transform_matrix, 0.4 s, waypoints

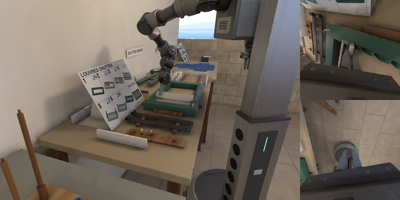R 439 -290 159, 0 0 -100, -18 -98 0, 15. L 241 430 62, -49 29 -82, 71 -41 -57, 7. Base. Camera -824 677 446, 92 -15 -37, -17 -99 0
right matrix: 0.984 -0.178 0.001 0.439 -0.178 -0.984 0.000 -0.290 0.001 0.000 -1.000 0.159; gripper: 0.015
left matrix: 0.501 0.710 -0.494 0.241 0.866 -0.408 0.290 0.430 0.004 -0.573 -0.819 0.062; gripper: 0.007
base: 0.000 0.000 0.000

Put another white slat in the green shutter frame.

right matrix: 0.984 -0.178 0.000 0.439 -0.178 -0.984 -0.001 -0.290 0.000 0.001 -1.000 0.159
left matrix: 0.503 0.709 -0.494 0.225 0.864 -0.411 0.291 0.438 0.004 -0.573 -0.819 0.038; gripper: 0.000
